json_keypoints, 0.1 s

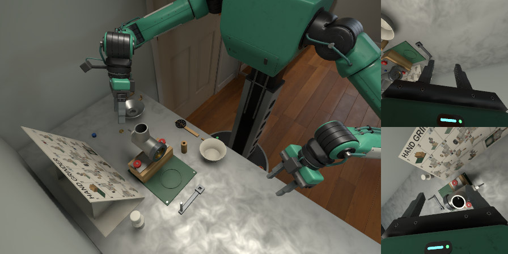R 673 -136 344, 40 22 -89, -34 -87 -37, 93. L 482 356 262, 40 -22 -89, 53 85 2, 46. Base. Camera 866 355 864, -47 -43 -77, -69 72 2
{"right": {"points": [625.4, -162.5, 451.0, 692.5, -87.1, 365.0, 654.3, -185.0, 323.5]}, "left": {"points": [434.9, 382.6, 369.1, 500.0, 383.8, 263.1, 464.9, 327.8, 261.5]}, "base": [0.0, 0.0, 0.000]}

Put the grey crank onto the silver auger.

{"right": {"points": [625.1, -163.0, 451.1, 692.3, -87.4, 365.3, 654.0, -185.3, 323.6]}, "left": {"points": [434.6, 382.4, 369.3, 499.8, 383.8, 263.2, 464.7, 327.7, 261.6]}, "base": [0.2, -0.1, 0.061]}
